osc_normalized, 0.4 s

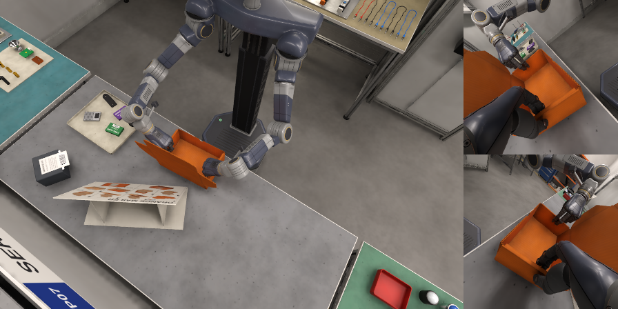R 559 -126 69, 0 0 -100, 0 100 0, 5, tips 15 36 124, 24 55 126, 6 56 125, -10 43 56, -22 42 51. L 560 124 69, 0 0 -100, 1 100 0, 5, tips 15 -37 124, 23 -57 125, 6 -57 126, -10 -43 56, -22 -42 50. Base. Camera 943 352 1183, -40 -16 -90, -47 88 5

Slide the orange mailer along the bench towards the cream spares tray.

[0.000, -0.003, 0.000, 0.000, 0.000, 0.000, 1.00, 0.000, 0.000, 0.000, 0.000, 0.000, 0.000, 0.000, 0.000, 0.000, 0.000, 0.000, 0.000, 0.000, 0.000, 0.000, 0.000, -0.003, 0.000, 0.000, 0.000, 0.000, 1.00, 0.000, 0.000, 0.000, 0.000, 0.000, 0.000, 0.000, 0.000, 0.000, 0.000, 0.000, 0.000, 0.000, 0.000, 0.000, -0.004, -0.560, 0.023]
